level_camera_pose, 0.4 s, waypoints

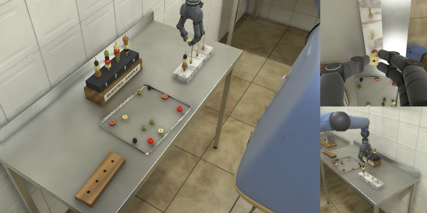R 138 866 1311, -1 100 -1, 76 0 -65, 14, tips 0 -19 176, 15 18 178, -15 18 178. Base. Camera 1070, 0 71 71, 100 0 0
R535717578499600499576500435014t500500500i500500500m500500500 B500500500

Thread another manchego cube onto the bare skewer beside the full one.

R540716585500600500585500448000t500505498i500496499m500496499
